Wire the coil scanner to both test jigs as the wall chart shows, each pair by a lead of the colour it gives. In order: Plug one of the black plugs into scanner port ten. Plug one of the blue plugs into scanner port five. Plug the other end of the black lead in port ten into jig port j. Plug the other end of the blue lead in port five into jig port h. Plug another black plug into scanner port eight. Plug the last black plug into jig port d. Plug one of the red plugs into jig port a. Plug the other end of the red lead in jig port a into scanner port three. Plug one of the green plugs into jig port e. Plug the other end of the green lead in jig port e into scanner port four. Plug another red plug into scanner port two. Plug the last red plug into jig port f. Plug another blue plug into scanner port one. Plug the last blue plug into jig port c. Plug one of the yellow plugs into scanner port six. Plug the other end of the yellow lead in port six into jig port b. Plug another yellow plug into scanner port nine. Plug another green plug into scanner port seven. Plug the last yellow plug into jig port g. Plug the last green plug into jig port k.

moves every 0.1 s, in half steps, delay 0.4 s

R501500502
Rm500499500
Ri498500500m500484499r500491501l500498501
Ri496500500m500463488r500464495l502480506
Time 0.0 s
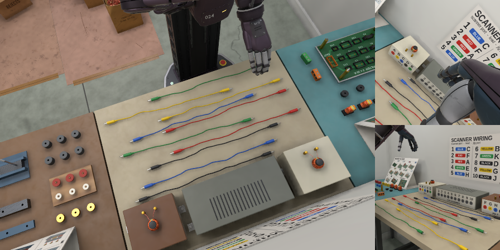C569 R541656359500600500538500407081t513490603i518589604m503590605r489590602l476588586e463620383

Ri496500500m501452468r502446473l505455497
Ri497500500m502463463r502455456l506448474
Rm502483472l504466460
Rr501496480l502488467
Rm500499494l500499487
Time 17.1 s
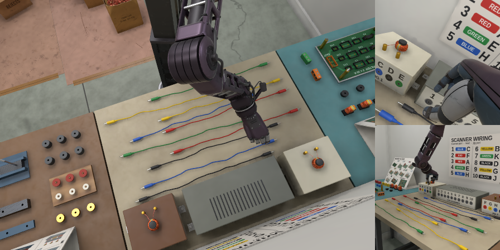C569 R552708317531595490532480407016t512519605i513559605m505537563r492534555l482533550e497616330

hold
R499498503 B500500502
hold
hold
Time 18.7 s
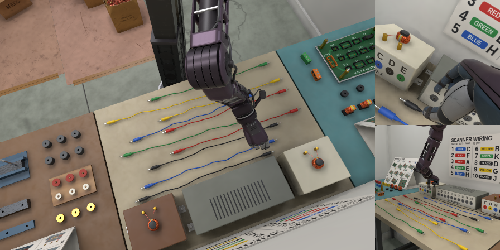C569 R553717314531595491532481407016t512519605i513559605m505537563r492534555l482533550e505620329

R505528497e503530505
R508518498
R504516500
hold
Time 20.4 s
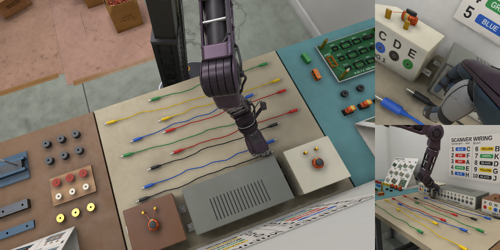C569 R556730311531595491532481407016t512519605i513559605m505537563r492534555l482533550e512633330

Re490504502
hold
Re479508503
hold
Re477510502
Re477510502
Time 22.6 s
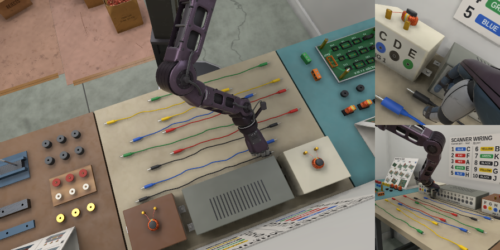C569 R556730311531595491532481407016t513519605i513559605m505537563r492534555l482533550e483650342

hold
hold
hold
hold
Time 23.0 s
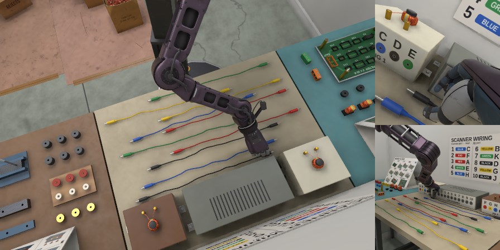C569 R556730312531595491532481407016t513519605i513559605m505537563r492534555l482533550e477662353

hold
R503500501
R503502501
R503504501
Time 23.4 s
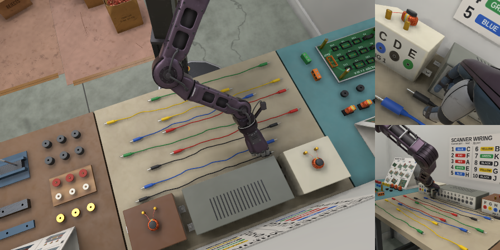C569 R557730312531594491532480407016t513519605i513559605m505537563r492534555l482533550e477663355

R503506501
R504508500
R506510499
R507510501
R505510502
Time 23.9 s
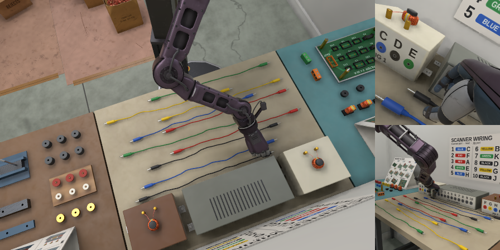C569 R557731311531594491532480407016t513519605i513559605m505537563r492534555l482533550e477663355

R503512501
R504512500
R507510501501500502500
R505510502504500503500
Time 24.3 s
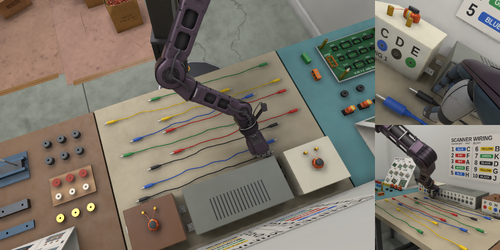C569 R558733311532594491532480407016t513519605i513559605m505537563r492534555l482533550e479665355

R503508501508500503500
R502506504513500505500
R501498502497500499500
hold
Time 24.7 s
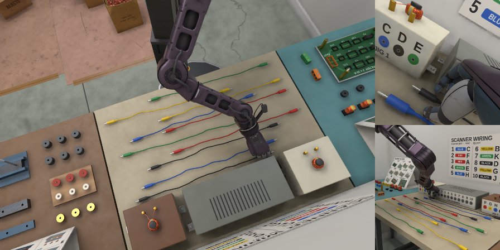C569 R558735311531595491532481407016t513519605i513559605m505537563r492534555l482533550e480666356

R501498502t500499500
Rt500499500
hold
hold
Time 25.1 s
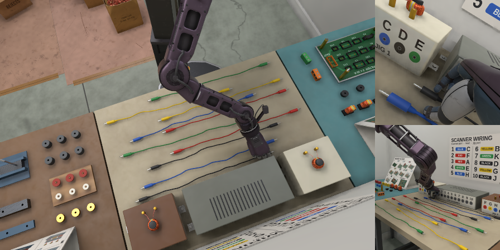C569 R558736311530595493532483407015t513520604i513559605m505537563r492534555l482533550e481665354

R501500502501500502500
hold
R501500502504500503500
R502500504508500503500
R502500504511500504500
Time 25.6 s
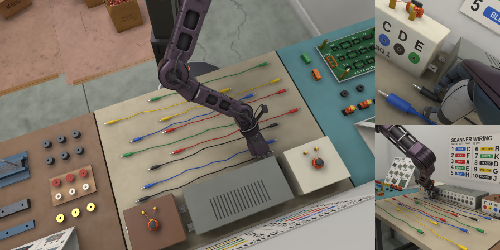C569 R559736311531595492532482407016t513519604i513559605m505537563r492534555l482533550e481667356

R502500504513500505500
R502500504516500506500
R500500504516500506500
R500500504513500505500
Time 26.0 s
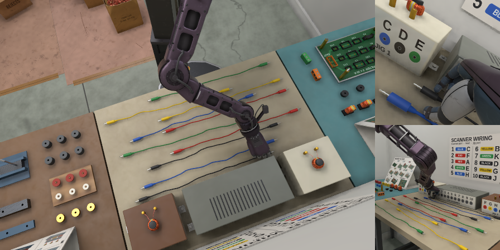C569 R559736311529596496532486406016t513520604i513559605m505537563r492534555l482533550e481665354

R500502504511500504500
R502502504511500504500
R502500504508500503500
R503498501505500502500
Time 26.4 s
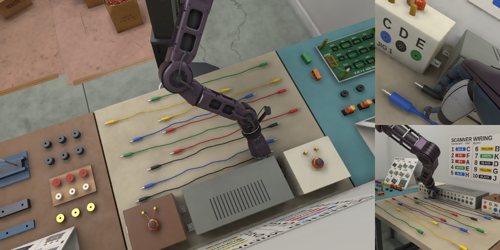C569 R558736312526596505532496405016t513519604i513560605m505537563r492534555l482533550e483661349

hold
hold
hold
Rt500501500
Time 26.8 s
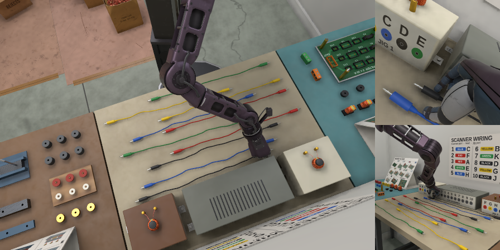C569 R558737313524597511532503405016t513519604i513560605m505537563r492534555l482533550e485658346

Rt500505500i500496500
hold
Ri500496500
Rt500504500i500496500
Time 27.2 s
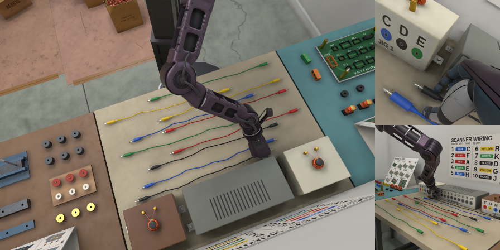C569 R558737312524596512532503405016t513519604i513560605m505537563r492534555l482533550e485657346

Ri500496500
Rt499504500i500495500
Rt500504500i501495500
Rt500504500i501495500
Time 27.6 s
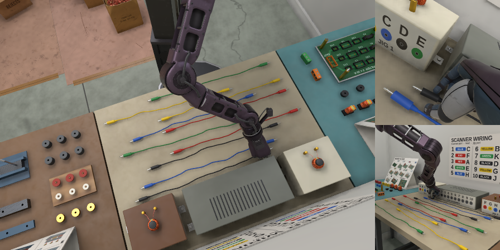C569 R558736312524596511532503405010t513524604i513556605m505537563r492534555l482533550e485657346

Rt500504500i501495500
Rt500501500i500499500
Rt501512496i502488495m500500498r500500499l500500499
Rt503523490i504477489m500500497r500500497l500500498
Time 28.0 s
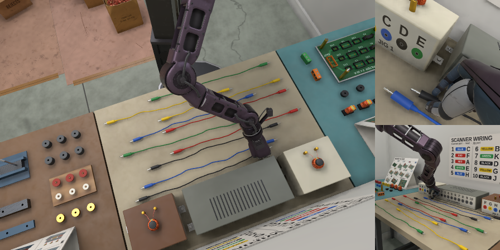C569 R558736312524596511532503405003t513528604i513551605m505537563r492534555l482533550e485657346

Rt504529485i506472484l501500498
Ri505473485m500500497l501500498
Ri506473485m500500497r500500498l501501498
Rt503525488i505475487r500500498
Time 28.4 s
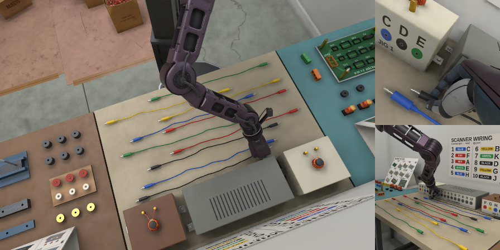C569 R558736312524596511532503405000t513530604i514549605m505537562r492534555l482533550e485657346

Rt503519492i504480491m500500497r500500498l500500498
Rt502514494i503486494r500500498l500500498
Rt501508497i501492497r500501498
Rt500504499i500495499r500501500
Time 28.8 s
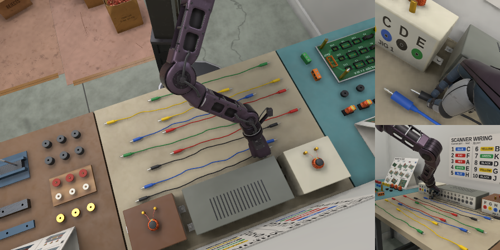C569 R558736312524596511532503405000t513532604i514547605m505537558r492534552l483534547e485657345

Rt500502500i499498500m500500501r500500501l500500501
Rt500500499i500500499
Rt500498499i500502499
Rt500495499i499504499
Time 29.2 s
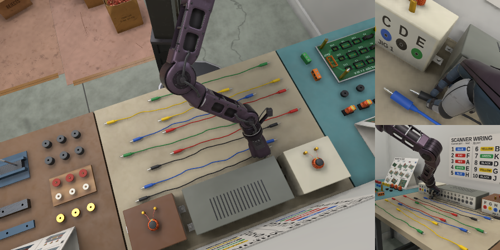C569 R558736312524596511532503405000t513531604i514548605m505537556r492534550l482534545e485657345

Rt500493500i499507500m500500502r500500502l500500501
Rt500494501i499507501m500501503r500500503l500500502
Rt500497501i500503501l500500502
Rm500500502
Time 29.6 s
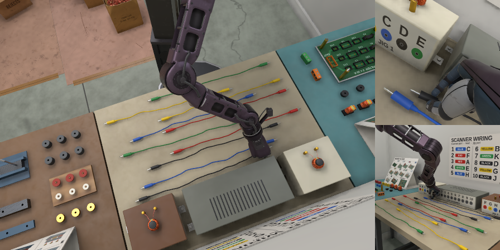C569 R558736312524596511532503405002t513528604i513550605m505537557r492534551l482534546e485657345

Ri500499500m500500502r500500502l500499502
hold
hold
Rm500500501
R501502502
